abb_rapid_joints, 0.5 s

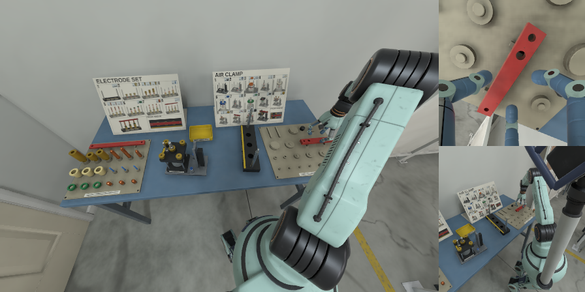R joints 59 41 83 8 52 -46, 280 -499 927, 0 0 -100, 95 -31 -1, 58, tips 0 -37 146, 32 19 147, -32 18 147. Torso joints 280. Base. Head -24 54. Camera 39 180 1520, 53 -24 -81, -41 -91 0
MoveAbsJ [59.4,41.1,83.3,8.1,52.3,-46.0], vmax, fine, tool0;
g_MoveTo 57.8;
Set_thumb [0.0,-36.9,146.4];
Set_index [32.0,18.5,146.6];
Set_middle [-32.0,18.3,147.0];
Set_torso [280.0];
Set_base [0.0,0.0,0.0];
Set_head [-24.0,54.3];

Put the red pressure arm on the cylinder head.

MoveAbsJ [59.2,41.7,83.9,8.2,51.0,-46.0], vmax, fine, tool0;
g_MoveTo 62.1;
Set_thumb [0.0,-39.9,146.4];
Set_index [34.0,19.5,146.6];
Set_middle [-34.0,20.3,147.0];
Set_base [0.1,-0.1,0.0];
